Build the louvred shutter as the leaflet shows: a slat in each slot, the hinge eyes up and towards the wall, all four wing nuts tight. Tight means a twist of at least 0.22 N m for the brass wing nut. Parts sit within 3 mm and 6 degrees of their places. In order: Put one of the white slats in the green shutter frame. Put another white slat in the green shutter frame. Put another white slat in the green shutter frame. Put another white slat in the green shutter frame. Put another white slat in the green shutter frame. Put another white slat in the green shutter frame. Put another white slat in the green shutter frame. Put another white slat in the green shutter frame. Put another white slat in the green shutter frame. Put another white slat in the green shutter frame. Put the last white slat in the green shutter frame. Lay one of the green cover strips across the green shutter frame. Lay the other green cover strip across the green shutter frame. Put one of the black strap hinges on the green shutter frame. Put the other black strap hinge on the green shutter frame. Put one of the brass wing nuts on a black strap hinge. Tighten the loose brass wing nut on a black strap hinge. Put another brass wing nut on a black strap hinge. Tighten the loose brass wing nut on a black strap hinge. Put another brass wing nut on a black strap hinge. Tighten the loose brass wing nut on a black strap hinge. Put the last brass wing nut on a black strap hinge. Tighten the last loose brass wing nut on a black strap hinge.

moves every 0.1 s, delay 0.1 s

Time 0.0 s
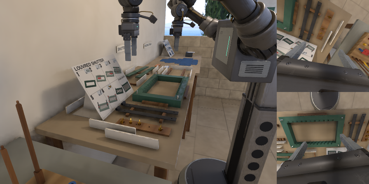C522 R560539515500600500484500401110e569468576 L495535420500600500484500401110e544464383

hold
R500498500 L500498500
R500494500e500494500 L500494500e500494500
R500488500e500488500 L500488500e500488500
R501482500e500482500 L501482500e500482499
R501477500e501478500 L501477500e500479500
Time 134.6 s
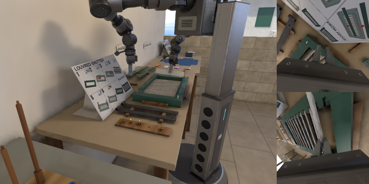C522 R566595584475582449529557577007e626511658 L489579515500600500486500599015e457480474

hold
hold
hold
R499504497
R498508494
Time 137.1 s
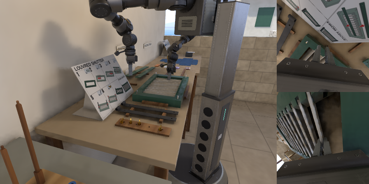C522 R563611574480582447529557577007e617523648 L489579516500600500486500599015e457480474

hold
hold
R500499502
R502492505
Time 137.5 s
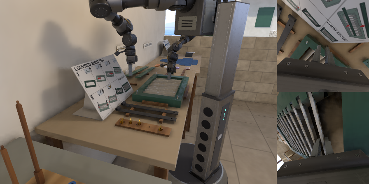C522 R563611574480582446528557577015e617523648 L489579515500600500486500599015e457480474

R504483510
R506472517
R507463521500500500532
R507460519e509468521
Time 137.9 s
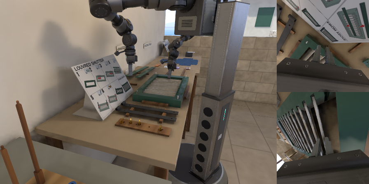C522 R565602579480582447528557577015e620519652 L489579515500600500486500599015e457480474

R506462513
R504471507
R502481502
R501491499
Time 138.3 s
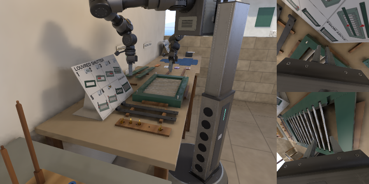C522 R567589584479582447528557577047e623508659 L489579515500600500486500599015e457480473

hold
hold
hold
hold
B500500505
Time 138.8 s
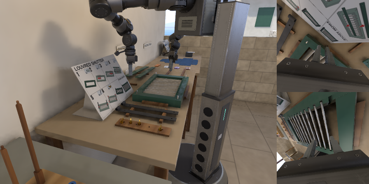C522 R567587583480582447528557577047e623506659 L489579515500600500486500599015e457480473

B500500513
R500500500 B501500522
B501500531
B501500539
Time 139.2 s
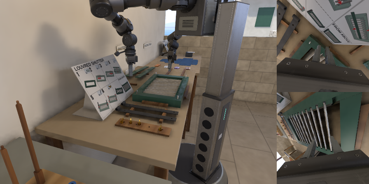C522 R564587582482582446524557578047e618506660 L490579510500600500482500598015e458480468

L500500498 B501500546
B502500554
R500499499 B502500560
L500500499500499500500 B502500566
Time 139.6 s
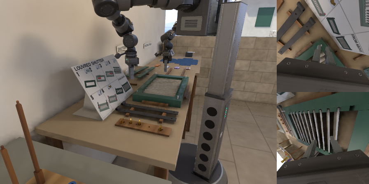C522 R554587574491582444513557581047e598506660 L492579492500600500467500594015e467480448

B502500572
R500500499 B502500575
B502500577
B502500580
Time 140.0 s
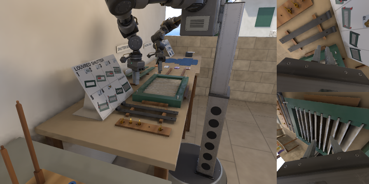C522 R543587561503582443494557582047e568506654 L500579467500600500446500584015e485480419

B502500580
B503500580
B503500580
B502500577
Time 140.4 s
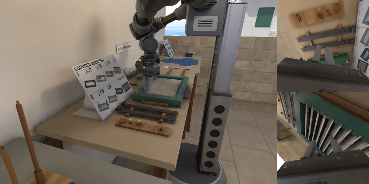C522 R534587544517582446474557578047e535506640 L516579442500600500427500569015e512480392

R500500500 B502500574
B502500570
B502500565
B502500559
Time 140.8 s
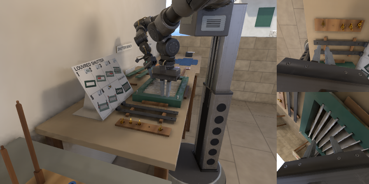C522 R530587527529582451458557570047e509506621 L535579423500600500414500551015e543480373

B502500552
B501500545
R500500501 L499500501 B501500537
B501500529
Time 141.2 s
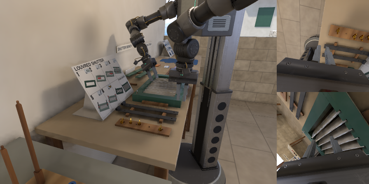C522 R529587515536582456448557563047e493506603 L549579413500600500407500537015e567480365

B501500520
B500500511
R500500502 L499499502500501500500
B500500501
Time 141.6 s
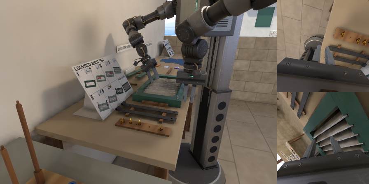C522 R529587510538582458444557560047e488506595 L555579411500600500405500532015e577480363

R500500501 B500500502
L500500500 B500500504
B501500506
B501500507
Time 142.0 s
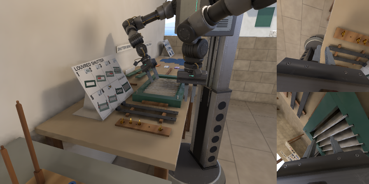C522 R529588510539582458444557560047e487506595 L556579411500600500405500532015e578480363

B500500509
L500500500 B500500510
B500500511
B500500512
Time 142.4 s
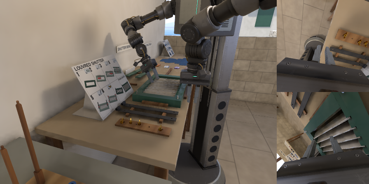C522 R529588508540582459442557558047e485506592 L558579409500600500404500530015e582480362

B500500513
B501500514
B501500515
B501500516
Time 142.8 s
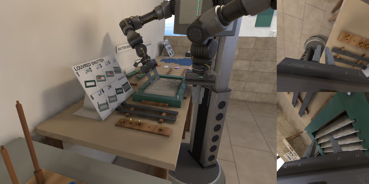C522 R530587505541582461440557556047e482506587 L563579407500600500403500526015e588480361

B500500517
B500500517
B500500517
B501500517
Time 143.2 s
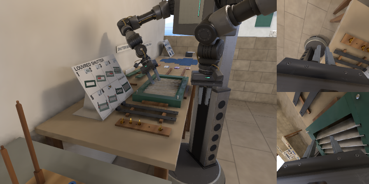C522 R531587501543582463437557553047e479506580 L569579405500600500402500521015e596480360

B501500518
B501500517
B500500517
B500500517
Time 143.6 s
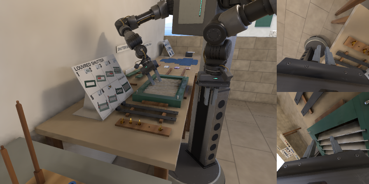C522 R531588497545582465434557549047e476506573 L574579403500600500401500515015e605480360

B500500517
B501500516
B501500515
B500500514
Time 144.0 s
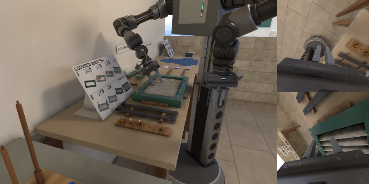C522 R533587493547582468432557546047e473506566 L581579402500600500401500510015e613480360

B500500513
B501500512
B501500511
B500500510
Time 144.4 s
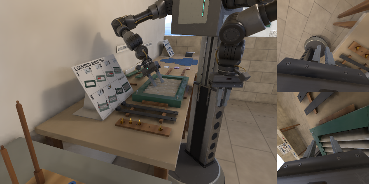C522 R534587490548582470430557543047e471506561 L585579401500600500400500506015e619480360

B500500509
B500500507
B500500505
B500500504
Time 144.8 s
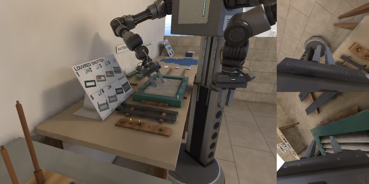C522 R534588488549582471429557541047e470506557 L588579400500600500400500504015e623480360

B500500503
hold
hold
hold
hold
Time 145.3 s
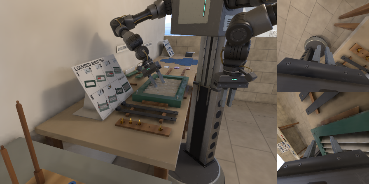C522 R535588488549582471429557541047e469506556 L589579400500600500400500503015e625480361

hold
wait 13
R492500508
R482499518
R470498529
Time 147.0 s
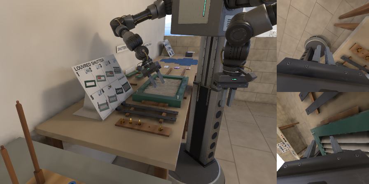C522 R534588488549582471429557541047e469506557 L589579400500600500400500503015e625480361

R463497536
R460498538
R462499538
R463499538e500483538
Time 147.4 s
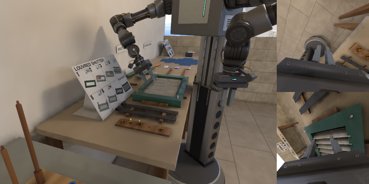C522 R520587501549582471429557541047e467501573 L589579400500600500400500503015e625480361

R462498537e501481535
R462497536e502482532
R463497535
R472498528
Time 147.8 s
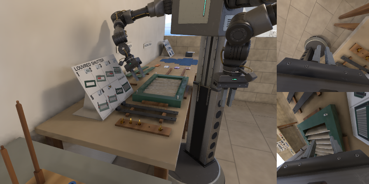C522 R505586516549582471429557541047e467494588 L589579400500600500400500503015e625480361

R482499518
R492501509
hold
hold
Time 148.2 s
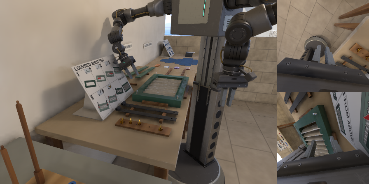C522 R496585525549582471429557541047e468491595 L589579400500600500400500503015e625480361

hold
hold
B497500499
B488500497
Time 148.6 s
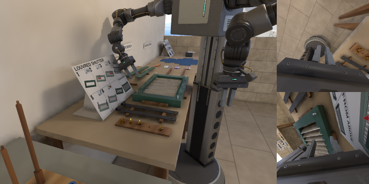C522 R496586524549582471429557541047e468491595 L589579400500600500400500503015e625480361

B476500494
B464500491
B454500488
B446501486
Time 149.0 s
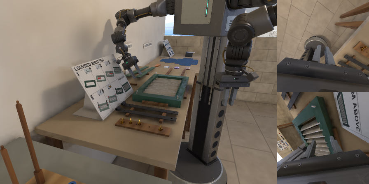C522 R504586530549582471430557542047e478491602 L594580404501600501400501505015e631480365

B440501485
B438501486
B438501486
B440501485
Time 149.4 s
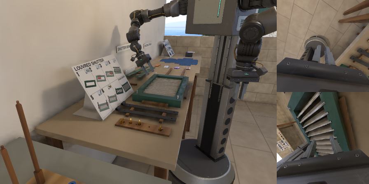C522 R527585548547582468431557545047e504491620 L612579418500600500400500509015e646480377

R501499500 B447501488
B454500490
B464500492
B475500493
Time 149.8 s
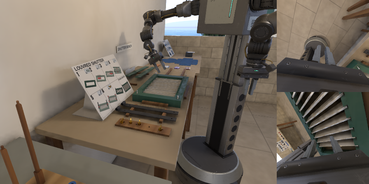C522 R550585563546582466433557548047e529491635 L630579430500600500401500513015e661480387

B488500496
hold
hold
R490501510502499502500
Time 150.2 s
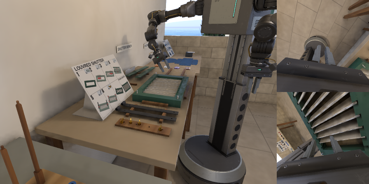C522 R556585567545582466434557548047e536491640 L634579433500600500401500514015e665480390

R483499522503498505500
R473499535505497508500
R466501543506497510500
R461501547507496510500
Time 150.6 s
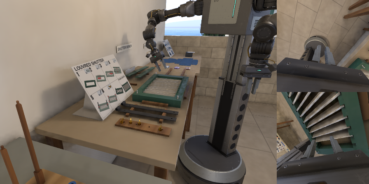C522 R549585574541586470429551549047e536488643 L634579433500600500401500514015e665480390

R459501548508496510500
R459499546508496511500e503485510
R461497545508496511500e505484510
R463497545507496511500e505486510
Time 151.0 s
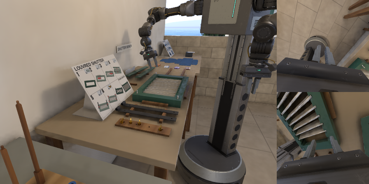C522 R533586593530593480420535549047e538482648 L634579433500600500401500514015e665480390

R463499545507496511500
R463501546507496512500
R461499546507496512500
R459499545507496512500
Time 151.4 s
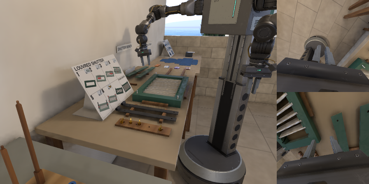C522 R518585611515598490414518547047e540478652 L634579433500600500401500514015e665480390

R458498545506496512500
R459496545506496512500e507503510
R461495546506496512500e507501510
R463496545506497511500
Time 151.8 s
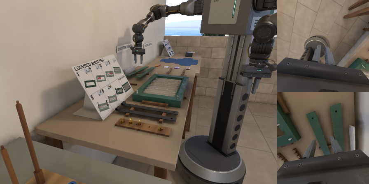C522 R501584629500600499410500543047e543477656 L634579433500600500401500514015e665480390

R464496541506497511500
R469496534505497510500
R475497527504497508500
R483499520502498506500
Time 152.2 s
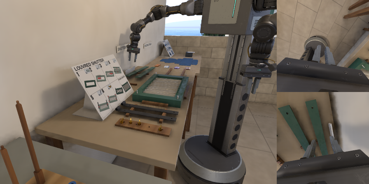C522 R486582646485599506409484538047e544477658 L634579433500600500401500514015e665480390

R490500514502499504500
R495500508
hold
hold
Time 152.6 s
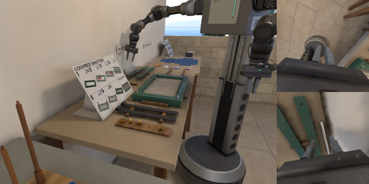C522 R481582652479597508409478536047e545478659 L634579433500600500401500514015e665480390

hold
hold
hold
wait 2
R501500500
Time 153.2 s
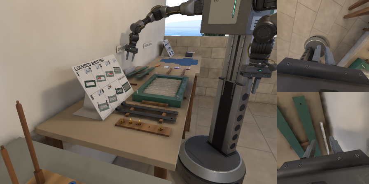C522 R481582652479597509409477536047e545478659 L634579433500600500401500514015e665480390

hold
R501500500
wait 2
R502506508
R505514517e506511506
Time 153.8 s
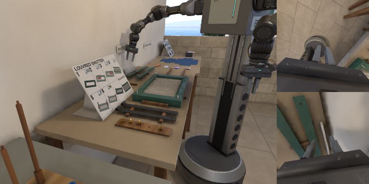C522 R481582652479597509409477536047e545478659 L634579433500600500401500514015e665480390

R508523529
R510529536
R508533535
R504536528
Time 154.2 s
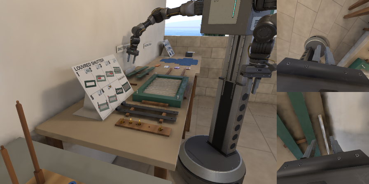C522 R484590662479597509409478536047e547484661 L634579433500600500401500514015e665480390

R499535516
R496533508
R496525503
R497517502
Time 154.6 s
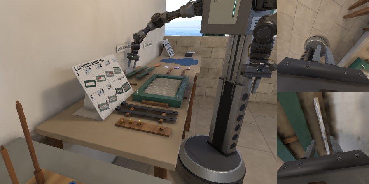C522 R484604670480598508409478536047e546495656 L634579433500600500401500514015e665480390

hold
R500502500
hold
R500500500500500500460
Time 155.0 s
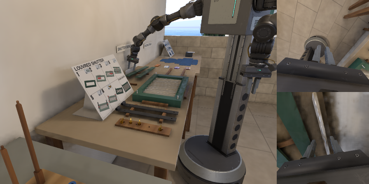C522 R484609671479597508409478536047e545500653 L634579433500600500401500514015e665480390

R500500500500500500460
R500500500500500500460
R500500500500500500469
hold
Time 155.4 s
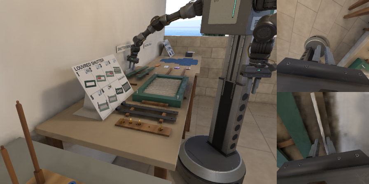C522 R483609671479597508409478536017e545500653 L634579433500600500401500514015e665480390

hold
hold
hold
R501487499500501500500
R503474497499502500500
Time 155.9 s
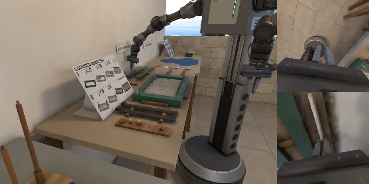C522 R484609671479597508409478536007e545500653 L634579433500600500401500514015e665480390

R513468491497507498500
R524472483495512495500
R532480476494515493500
R536490472494517492500
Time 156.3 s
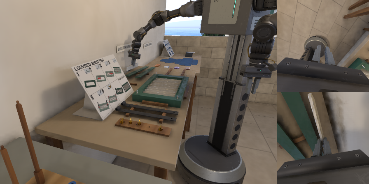C522 R490597666483598506414482547007e548489661 L634579433500600500401500514015e665480390

R537495470493518492500
R536496470493518492500
R537496470492518492500
R538497470492519493500
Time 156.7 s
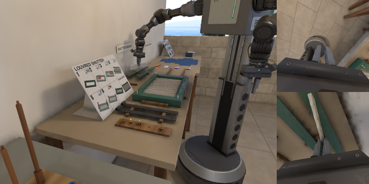C522 R504595654494600500426496567007e553485667 L634579433500600500401500514015e665480390

R539497470492519494500
R539496470491518494500
R538496468490518494500
R537496468490518495500
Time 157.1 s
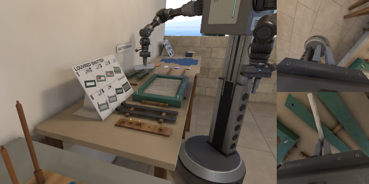C522 R520593643501599490446510583007e558483673 L634579433500600500401500514015e665480390

R536496468490519496500
R536496470490519496500
R536496471490518497500
R536495471490518498500
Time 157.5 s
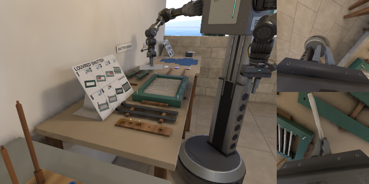C522 R534591630502597476470523592007e565482678 L634579433500600500401500514015e665480390

R536496470490518499500
R535497469489518499500
R535497469489518500500
R535495469489518501500
